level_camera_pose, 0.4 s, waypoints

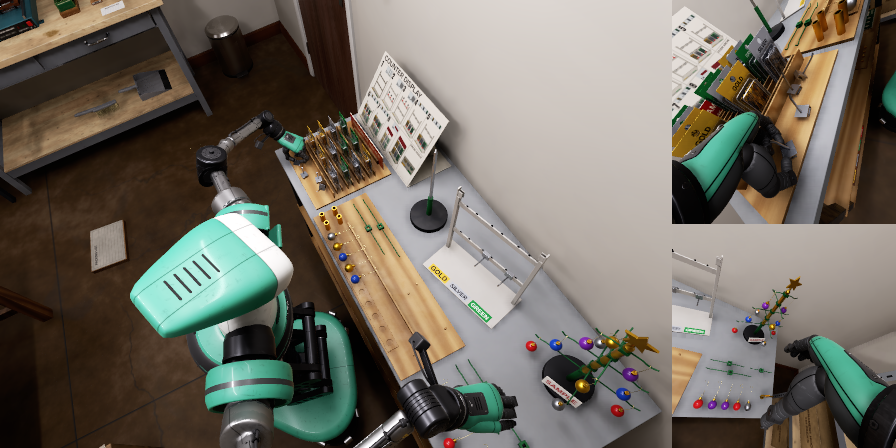R 140 868 101, 0 100 0, 99 0 12, 96, tips 15 -12 123, 21 106 124, 4 106 125, -13 107 122, -28 104 102. L -325 1290 1056, 0 100 -5, -95 1 31, 10, tips 18 -29 106, 18 -64 108, 7 -44 67, -10 -41 60, -21 -41 54. Base. Camera 1301, -11 86 50, 99 13 0
R535717275500600500599500512096t500500500i500500500m500500500r500500500l500500500 L419822514500600495405501531010t500500500i500500500m500500500r500500500l500500500 B500500500

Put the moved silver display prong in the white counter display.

L419820514500600497405501532000t501491497i502510495m500499498r500499498l500499498
